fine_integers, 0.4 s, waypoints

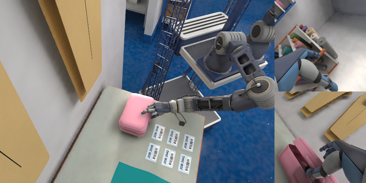R 300 -634 84, -24 -68 -70, -22 -66 72, 41, tips 12 3 104, 12 76 105, 6 37 63, -8 34 55. L 670 -81 566, 51 -85 15, -84 -53 -11, 81, tips 13 10 103, 18 -89 104, 3 -89 105, -11 -90 102. Camera 669 -968 953, -48 33 -81, 45 89 9
29988,-63368,8395,23181,-3802,-1694,4134,1226,269,10408,1205,7636,10495,557,3691,6264,-832,3374,5543,67002,-8072,56610,14337,-9234,17735,8060,1259,1026,10333,1776,-8897,10428,334,-8946,10526,-1057,-9014,10208

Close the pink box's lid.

30279,-63116,6839,23190,-3798,-1697,4030,1328,370,10508,1206,7617,10497,559,3692,6274,-832,3384,5526,66996,-8070,56604,14327,-9242,17746,8060,1259,1026,10333,1776,-8897,10428,334,-8946,10526,-1057,-9014,10208
